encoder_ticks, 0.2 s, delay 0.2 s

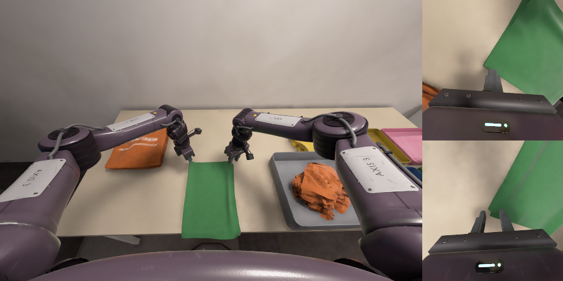R joints 81 16 -115 60 -60 10 108, 557 -115 50, -4 7 -100, -50 86 9, 31. L joints 73 24 -93 66 -70 -4 70, 552 109 75, 0 -14 -99, -87 -49 7, 0. Torso joints 813. Base. Head 0 50. Camera 134 0 724, 64 0 -77, 0 -100 0
2972,2231,742,2733,1361,2163,3271,31,2879,2319,992,2800,1256,1999,2848,0,813,0,0,2048,2049,2618

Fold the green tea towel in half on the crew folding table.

2928,2206,745,2674,1383,2155,3289,31,2879,2320,992,2800,1256,1999,2848,0,813,0,0,2048,2048,2618
